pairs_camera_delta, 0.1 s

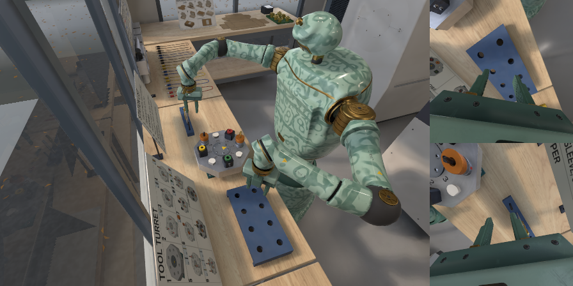R -115 -165 1047, 2 69 72, -100 -3 6, 38. L 152 163 751, 2 69 73, 88 33 -33, 52. Base. Camera 1621, -3 -69 -73

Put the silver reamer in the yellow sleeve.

R: position x=-30 y=-27 z=+39 rotation rx=+0.3 ry=+0.0 rz=+0.1 | L: position x=+0 y=+0 z=+0 | base forward=+0 left=+0 turn_left=+0.0
